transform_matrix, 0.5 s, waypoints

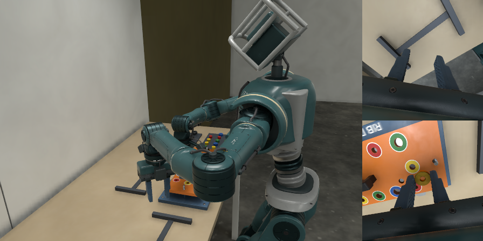R 336 123 109, -1 0 -100, -8 100 0, 27. L 304 367 168, 0 0 -100, -68 -73 0, 44. Base. Camera -129 1049 699, 42 -84 -34, -90 -44 -4
right matrix: -0.997 -0.079 -0.007 0.336 -0.079 0.997 0.001 0.123 0.007 0.001 -1.000 0.109; gripper: 0.027
left matrix: 0.735 -0.678 -0.002 0.304 -0.678 -0.735 0.003 0.367 -0.004 0.000 -1.000 0.168; gripper: 0.044
base: 0.000 0.000 0.000

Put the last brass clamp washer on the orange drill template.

right matrix: -0.994 -0.113 -0.007 0.326 -0.113 0.994 0.000 0.149 0.007 0.001 -1.000 0.095; gripper: 0.014
left matrix: 0.735 -0.678 -0.002 0.304 -0.678 -0.735 0.002 0.367 -0.003 0.000 -1.000 0.168
